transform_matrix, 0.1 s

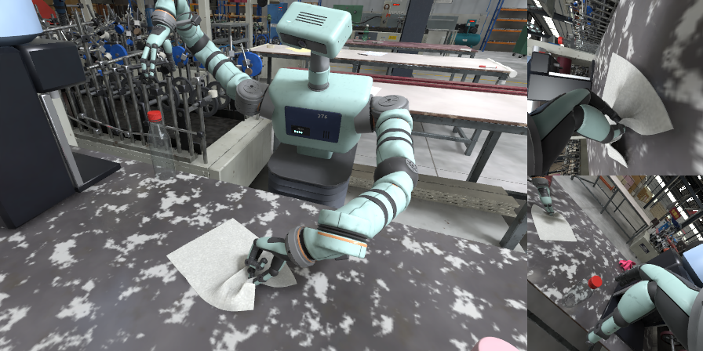R 400 -393 292, 0 0 -100, 100 0 0, 81, tips 13 -10 103, 18 89 104, 3 90 105. L 737 26 13, 41 -30 -86, 44 89 -10, 0, tips 12 -34 103, 14 -46 104, 6 -37 54. Camera 1053 154 452, -80 -29 -52, -36 93 2
right matrix: 0.002 1.000 0.003 0.400 1.000 -0.002 0.002 -0.393 0.002 0.003 -1.000 0.292; gripper: 0.081; thumb: 0.013 -0.010 0.103; index: 0.018 0.089 0.104; middle: 0.003 0.090 0.105
left matrix: -0.802 0.438 0.406 0.737 0.336 0.893 -0.300 0.026 -0.495 -0.104 -0.863 0.013; gripper: 0.000; thumb: 0.012 -0.034 0.103; index: 0.014 -0.046 0.104; middle: 0.006 -0.037 0.054

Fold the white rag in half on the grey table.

right matrix: 0.001 1.000 0.003 0.400 1.000 -0.001 0.002 -0.393 0.002 0.003 -1.000 0.292
left matrix: -0.787 0.441 0.432 0.736 0.369 0.897 -0.243 0.026 -0.495 -0.032 -0.868 0.031; thumb: 0.014 -0.043 0.100; index: 0.016 -0.037 0.101; middle: 0.006 -0.038 0.052
